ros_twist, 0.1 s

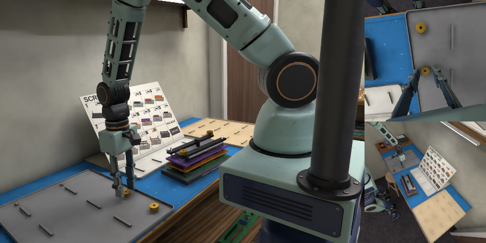R 442 126 37, 0 0 -100, -14 99 0, 38. Base. Camera -140 562 430, 60 -75 -28, -79 -62 -5

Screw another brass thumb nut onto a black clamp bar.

twist: {linear: {x: 0.000, y: 0.000, z: 0.000}, angular: {x: 0.00, y: 0.00, z: 0.00}}
gripper: {position: 0.038}
cmd_vel: {linear: {x: 0.000, y: 0.000}, angular: {z: 0.00}}
